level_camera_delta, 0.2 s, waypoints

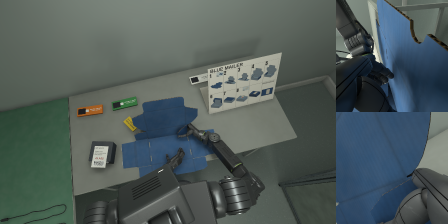R 27 1099 364, -97 20 -15, -16 0 99, 43, tips 12 6 104, 17 70 105, 4 55 106, -10 56 102, -23 62 92. L -2 1133 238, -17 61 78, -97 6 -25, 68, tips 12 1 105, 17 -80 106, 3 -81 105, -10 -81 102, -23 -80 90. Base. Camera 1947, -3 92 40, 100 3 0

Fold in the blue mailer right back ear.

R500501500500500500497t500501500i500499500m500499500r499500500l500496500 L500508499498500500485t515492500i505505500m500500500r500500500l500499500 B500500500
